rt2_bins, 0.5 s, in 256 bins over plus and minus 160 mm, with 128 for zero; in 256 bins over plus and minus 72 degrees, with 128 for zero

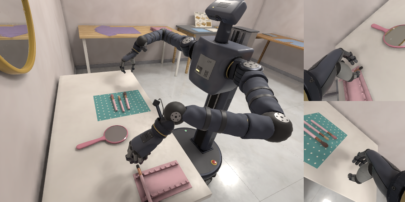R 453 -368 900, 1 5 -100, 100 -4 0, 39, tips 15 20 125, 21 74 125, 4 74 126, -12 75 122, -27 77 109. L 643 303 877, 0 0 -100, -100 7 0, 28, tips 15 -26 124, 24 -68 126, 6 -68 125, -10 -40 66, -22 -39 59. Base. Camera 799 629 1382, -40 -72 -57, -89 44 8

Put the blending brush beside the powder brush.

0 128 128 128 128 128 128 150 128 128 128 128 128 128 128 128 128 128 128 128 128 128 128 139 180 120 128 128 128 182 128 128 128 128 128 128 128 128 128 128 128 128 128 128 128 128 128 128
